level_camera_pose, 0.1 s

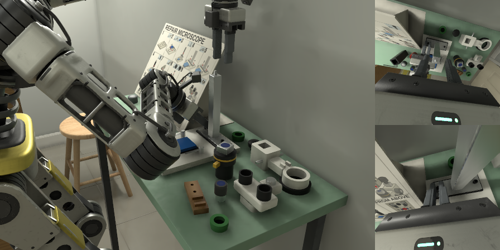R 46 437 893, 64 70 33, 47 -1 -88, 9. L 87 234 864, 0 100 0, 48 0 -88, 40. Base. Camera 484, 0 44 90, 100 1 0
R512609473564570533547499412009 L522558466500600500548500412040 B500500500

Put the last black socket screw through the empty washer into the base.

R511610473568569524534499406000
